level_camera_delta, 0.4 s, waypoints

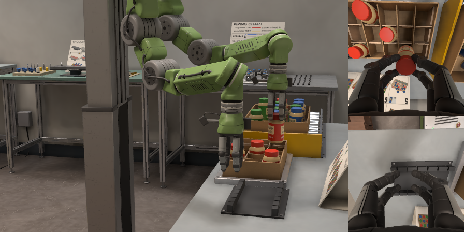R 154 412 1433, 0 100 -1, 26 1 97, 24, tips 19 -20 146, 18 20 146, -18 20 146, -18 -20 147. L 353 352 1834, -1 100 1, 27 -1 96, 22, tips 19 18 146, 18 -20 146, -18 -19 146, -18 19 146. Base. Camera 474, 0 19 98, 100 1 0

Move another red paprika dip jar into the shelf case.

R500500501500500500501t500500500i500500500m500500500r500500499 L499507498499500500486t499478490i500533483m500533483r500465481 B500500500
